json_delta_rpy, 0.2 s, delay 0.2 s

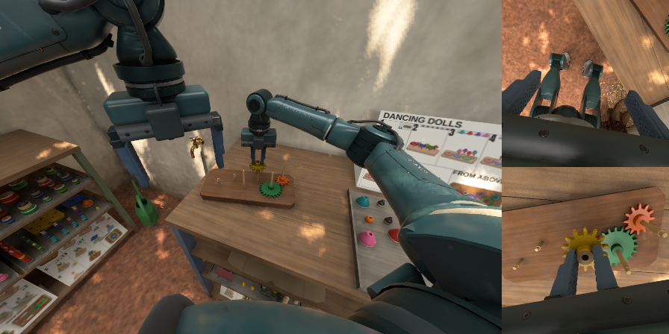R 547 -245 128, 0 0 -100, -44 -90 0, 21. L 352 -14 311, 0 0 -100, 0 -100 0, 110. Base. Camera 108 -33 486, 72 -30 -62, -39 -92 0

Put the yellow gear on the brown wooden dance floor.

{"right": {"position": {"x": 0.4, "y": 0.6, "z": -7.1}, "grip": 0.14}}
